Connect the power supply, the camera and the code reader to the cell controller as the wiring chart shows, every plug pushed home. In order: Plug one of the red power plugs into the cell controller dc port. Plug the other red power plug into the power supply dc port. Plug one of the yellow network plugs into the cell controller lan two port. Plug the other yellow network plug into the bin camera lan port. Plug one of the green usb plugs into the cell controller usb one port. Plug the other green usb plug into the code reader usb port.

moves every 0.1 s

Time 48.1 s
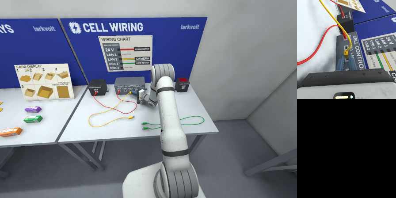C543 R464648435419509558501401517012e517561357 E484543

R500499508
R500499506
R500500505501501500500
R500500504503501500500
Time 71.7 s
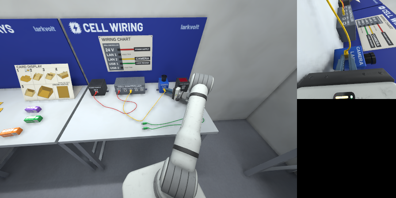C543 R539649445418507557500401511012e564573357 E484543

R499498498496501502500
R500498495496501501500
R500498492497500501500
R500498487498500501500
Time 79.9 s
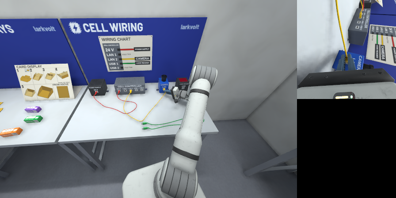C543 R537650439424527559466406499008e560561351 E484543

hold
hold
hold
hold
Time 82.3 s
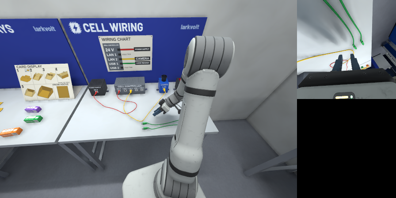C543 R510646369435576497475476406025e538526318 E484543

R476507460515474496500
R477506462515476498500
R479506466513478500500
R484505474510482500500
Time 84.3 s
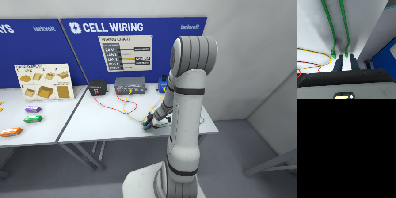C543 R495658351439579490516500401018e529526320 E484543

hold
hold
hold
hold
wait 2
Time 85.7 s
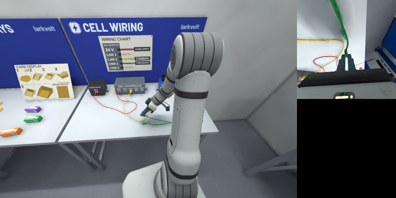C543 R491640368437577489480471407008e528523313 E484543

R491496531479522504500
R491496531479523505500
R491495531480523507500
R491495532481523509500
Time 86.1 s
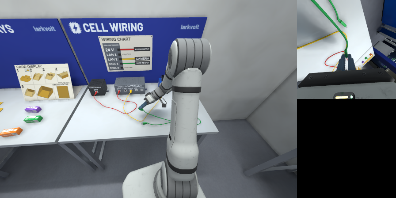C543 R487638381428568489457443430008e528528324 E484543

R491496533481523510500
R491495533482523511500
R491494533483523512500
R491494533484523514500
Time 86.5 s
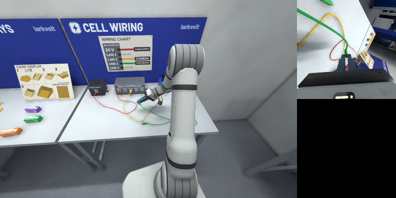C543 R483636394416554499450422463008e530534333 E484543

R491494534485523515500
R492494534487523516500
R492494534488523516500
R493494534489523517500
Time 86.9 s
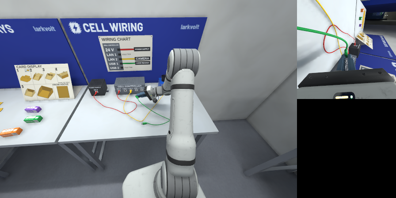C543 R480634408408536518462408494008e531539339 E484543

R493494535490523518500
R494494535491523518500
R495494533493522518500
R496495529495520516500
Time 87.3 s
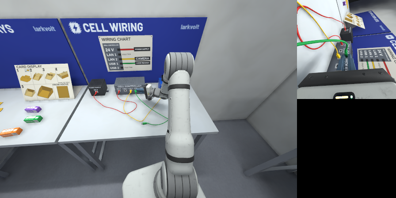C543 R477632422411517543488402513008e529544344 E484543

R497496522497516513500
R498497515498512509500
R498498508499506505500
hold
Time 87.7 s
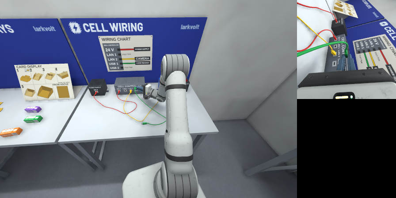C543 R477631428417508555501401517008e526547347 E484543

hold
hold
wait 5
R501511502500501500500
R501523505
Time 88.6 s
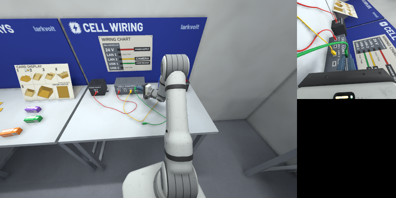C543 R477632428417508555501401517008e526548348 E484543

R501535509
R501537511500501500500
R501531513
R500520512
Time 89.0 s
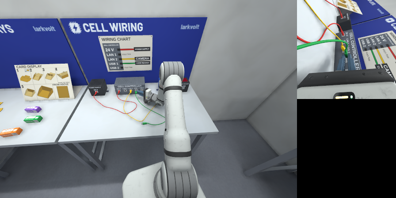C543 R477646432417508556502401517008e526559356 E484543

R500509508
R500503503
hold
hold
R499500504
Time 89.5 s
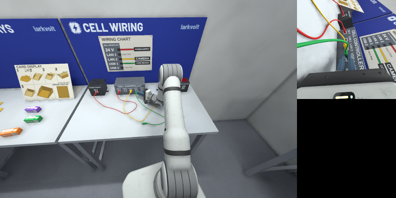C543 R477648435417508556501401517008e526561358 E484543

R499500508
R499501511
R500500510
R500500508
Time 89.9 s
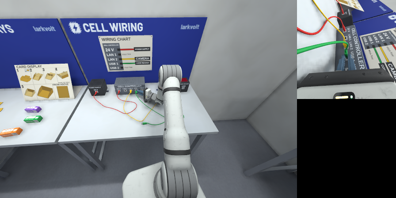C543 R476648438417508556501401517008e526563359 E484543

R500500505
R499500504502500500500
R499500505503501500500
R499500505504501500500
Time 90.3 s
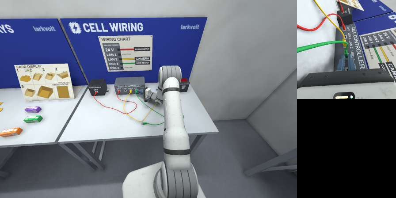C543 R476649440417507556501401515008e526564360 E484543

R500500505504501500500
R500500507504501500500
R500500508504501501500
R500500510504502501500
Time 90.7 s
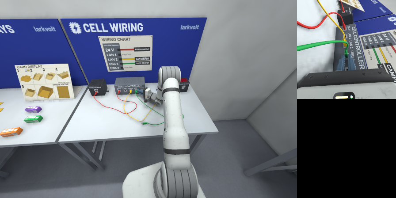C543 R476649441418506556500401511008e525565361 E484543

R500500511504502501500
R500500512504501501500
R500500512504501501500
R499500513
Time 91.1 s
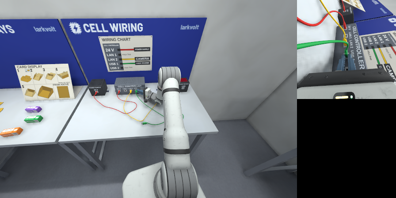C543 R476649442418506556498400508008e525566361 E484543

R499500513
hold
hold
R499499507
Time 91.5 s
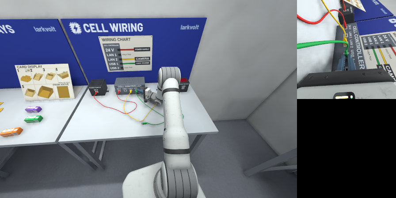C543 R476649443418506556498400507008e525566362 E484543

R500499504500501503500
R500499502500500503500
R500500500
hold
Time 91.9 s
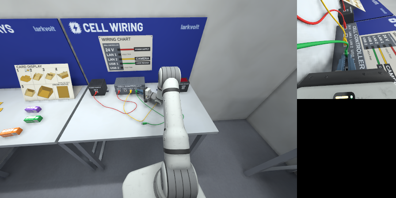C543 R476649442418506557498400508008e526566360 E484543

hold
R500500500501499503510
hold
hold
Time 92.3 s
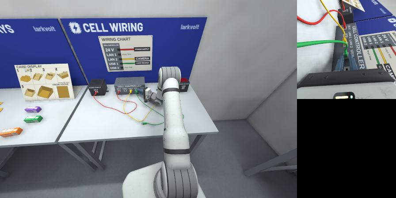C543 R476649442418505556499400508018e526566361 E484543

R500500500
R501500499501500501503
R508500494500500499500
R516496488500499497500
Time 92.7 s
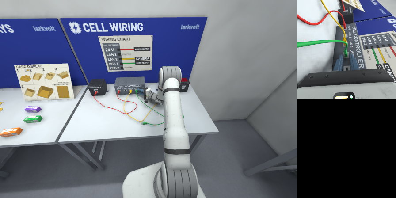C543 R478649440418506556498400508021e526565360 E484543

R522482482501499492500
R520470481503499486500
R512468484504500479500
R503476490505501474500
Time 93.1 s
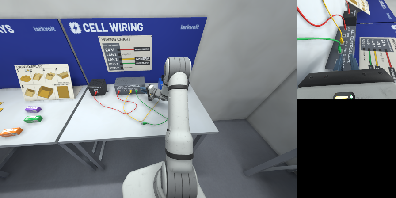C543 R485638434421522557476403504021e530551350 E484543

R495488497505502472500
R492498501505503472500
R492504503505503472500
R492504503505502472503
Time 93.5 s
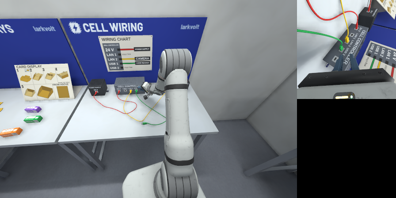C543 R482637434436546562441420498021e524540339 E484543

R493503503504501472500
R494503503503501472505
R494502503502500471500
R494502502502500471503
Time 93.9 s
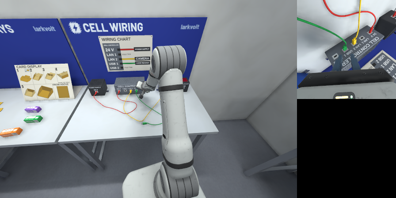C543 R479639436459564565414449495029e517536333 E484543

R493501503502500471500
R493502502500499472503
R493502502499499474500
R493501502499499477500
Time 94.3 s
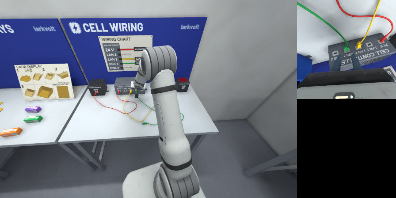C543 R476639437485574565401485494032e509535331 E484543

R494501502499499482500
R495500502499500488500
R498500501499500494500
R499500500500500498500
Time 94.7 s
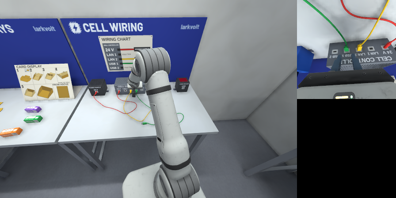C543 R475640437496577564400500493032e505537331 E484543

hold
hold
R499506505
R498512510
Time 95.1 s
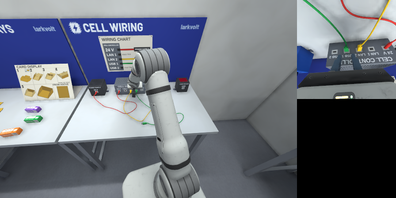C543 R474641438496577564400500493032e504538332 E484543

R498517512
R498517509
R499515505
R499512502
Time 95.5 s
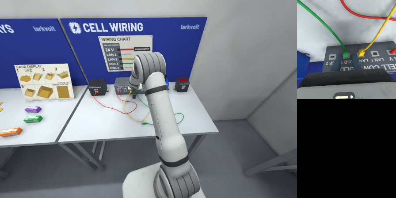C543 R474648442495577564400500493032e502542337 E484543

R500506500
R500502499
hold
R500500500500500500468
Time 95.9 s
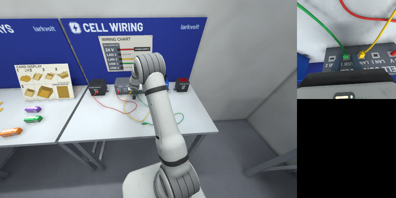C543 R474649441495577564400500493032e502543338 E484543

hold
hold
hold
hold
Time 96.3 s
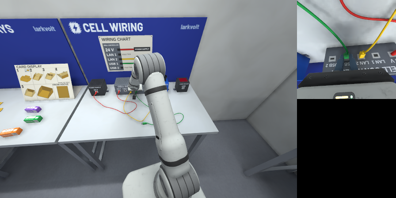C543 R474649441496577564400500493016e502543338 E484543

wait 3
R499500501501500500500
R499500503
R499500505502500500500
R499500507
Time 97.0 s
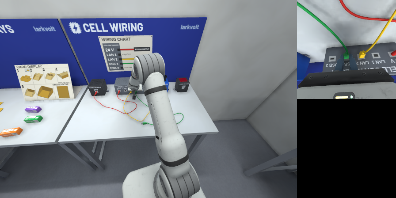C543 R474649442496576565400500494016e502543339 E484543

R499500508
R499500509
hold
hold
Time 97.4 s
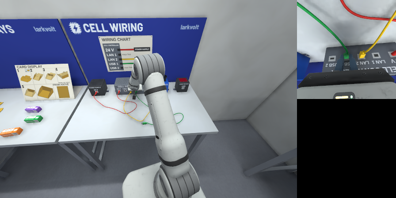C543 R474649443496576565400501493016e502544339 E484543

R499500506
R499499503500500500500
R499499500
R500499498499500501500
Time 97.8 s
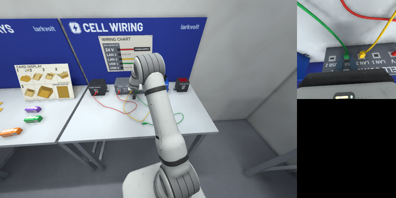C543 R474649442496576564400501493016e502543338 E484543

hold
hold
hold
R500499498500500500510
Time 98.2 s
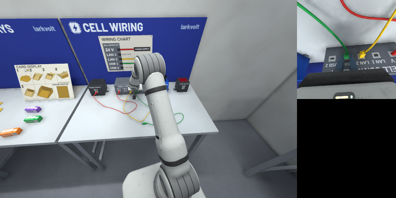C543 R474649442496577564400500493016e502543338 E484543

hold
R500494495500500500504
R500485490
R503479480500496499500
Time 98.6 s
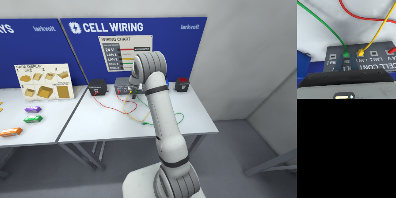C543 R474645439495576564400500493020e503541336 E484543

R508479466500489497500
R512486456499482495500
R514496453499475493500
R514504455499472493500
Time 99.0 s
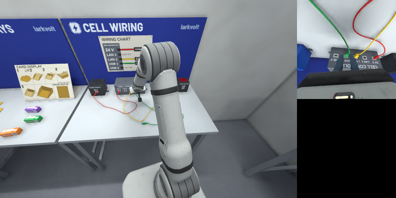C543 R478641422484578561406508466020e509531325 E484543

R514508456499470494503
R513508457499470495500
R512508458499470496500
R512507458499470497500
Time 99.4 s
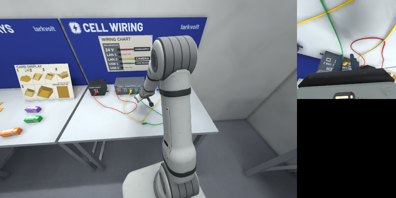C543 R483643405466580550429513431023e517526318 E484543

R512507458498469498500
R512506458498469499500
R512506458497470500500
R513506456497470501500
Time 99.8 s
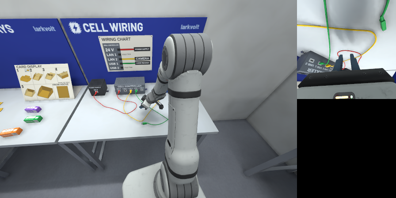C543 R488645388449581530464512407023e523524314 E484543

R514506453496470501500
R515506452495471502503
R516506452493473503500
R515506457493478503500
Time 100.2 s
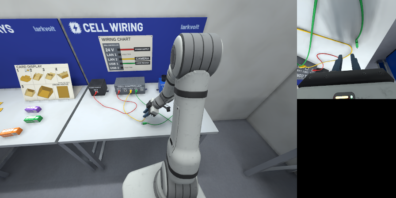C543 R495648369440580502502504400026e528524314 E484543

R512504466494484503500
R507502478496491502500
hold
R501501498
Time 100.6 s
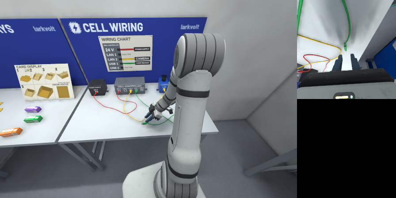C543 R497648361439579492513500401026e530524315 E484543

hold
hold
R496506501500499499500
R491512501
R490517500500499500500
